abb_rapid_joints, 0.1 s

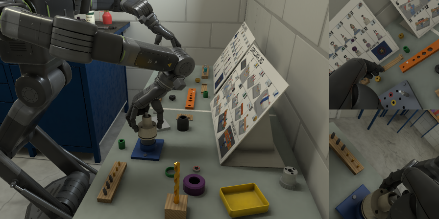R joints 89 32 -109 74 109 -104 -155, 434 -253 893, 0 0 -100, -96 -27 0, 57, tips 15 8 125, 24 79 126, 6 80 125, -10 40 66, -21 39 59. L joints 73 70 -78 127 50 -70 62, 429 271 971, 0 0 -100, -100 0 0, 96, tips 15 12 123, 21 -106 124, 4 -106 125, -13 -107 122, -28 -104 102. Torso joints 326. Base. Camera 589 -980 1334, -12 88 -46, 99 13 -1
T_ROB_R: MoveAbsJ [88.8,32.5,-108.7,73.8,109.2,-104.3,-155.4], vmax, fine, tool0;
T_ROB_R: g_MoveTo 56.6;
T_ROB_R: Set_thumb [14.7,7.6,124.7];
T_ROB_R: Set_index [23.8,78.6,125.9];
T_ROB_R: Set_middle [6.1,79.9,125.0];
T_ROB_R: Set_ring [-9.9,40.1,65.8];
T_ROB_R: Set_little [-20.9,39.1,59.4];
T_ROB_L: MoveAbsJ [73.1,70.5,-77.7,127.1,50.4,-70.2,61.8], vmax, fine, tool0;
T_ROB_L: g_MoveTo 96.0;
T_ROB_L: Set_thumb [15.1,12.0,123.1];
T_ROB_L: Set_index [21.1,-105.7,124.2];
T_ROB_L: Set_middle [4.0,-106.2,125.3];
T_ROB_L: Set_ring [-12.5,-106.9,121.5];
T_ROB_L: Set_little [-28.1,-104.4,102.2];
Set_torso [325.9];
Set_base [0.0,0.0,0.0];

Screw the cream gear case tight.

T_ROB_R: MoveAbsJ [87.7,33.8,-106.9,71.9,112.8,-103.1,-148.1], vmax, fine, tool0;
T_ROB_R: g_MoveTo 39.1;
T_ROB_R: Set_thumb [15.7,19.9,123.7];
T_ROB_R: Set_index [23.3,74.2,124.8];
T_ROB_R: Set_middle [6.1,73.3,124.0];
T_ROB_R: Set_ring [-9.9,40.1,63.3];
T_ROB_R: Set_little [-20.9,39.1,57.4];
